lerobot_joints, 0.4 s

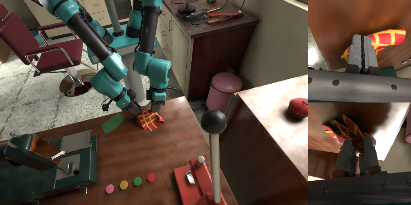R joints -12 54 96 12 13 -90, 688 -50 52, 29 43 -85, -96 9 -28, 16. L joints -14 57 98 -27 13 -60, 702 33 29, 25 -30 -92, 95 -8 29, 2. Camera 1113 -47 599, -62 12 -78, 32 94 -11
{"right_j1.pos": -12.2, "right_j2.pos": 53.7, "right_j3.pos": 95.8, "right_j4.pos": 11.7, "right_j5.pos": 12.8, "right_j6.pos": -90.3, "right_grip.pos": 17, "left_j1.pos": -14.3, "left_j2.pos": 57.1, "left_j3.pos": 97.8, "left_j4.pos": -26.8, "left_j5.pos": 12.5, "left_j6.pos": -60.0, "left_grip.pos": 2}

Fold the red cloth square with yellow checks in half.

{"right_j1.pos": -10.8, "right_j2.pos": 52.4, "right_j3.pos": 93.4, "right_j4.pos": 19.4, "right_j5.pos": 18.9, "right_j6.pos": -97.9, "right_grip.pos": 25, "left_j1.pos": -15.0, "left_j2.pos": 57.3, "left_j3.pos": 95.4, "left_j4.pos": -22.1, "left_j5.pos": 17.1, "left_j6.pos": -63.2, "left_grip.pos": 0}
